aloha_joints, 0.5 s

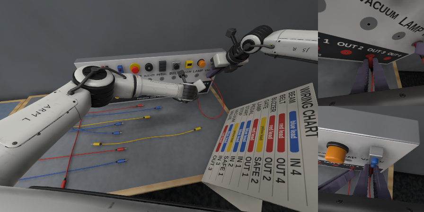R joints 106 36 -115 77 -89 48 -151, 686 -211 160, 52 14 -84, 26 -96 0, 12. L joints 83 -6 -110 62 -144 43 -48, 662 -145 62, 73 -31 -61, 20 -75 63, 12. Torso joints 383. Base. Head 6 50. Camera 146 8 508, 65 7 -76, 10 -99 0
[1.447, -0.106, -1.925, 1.078, -2.505, 0.748, -0.839, 0.09, 1.854, 0.625, -2.012, 1.344, -1.547, 0.842, -2.644, 0.09, 0.383, 0.000, 0.000, 0.000, 0.101, 0.864]

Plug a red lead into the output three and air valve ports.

[1.443, -0.100, -1.928, 1.029, -2.483, 0.712, -0.875, 0.02, 1.847, 0.618, -2.011, 1.331, -1.544, 0.838, -2.650, 0.00, 0.383, 0.000, 0.000, 0.000, 0.101, 0.864]
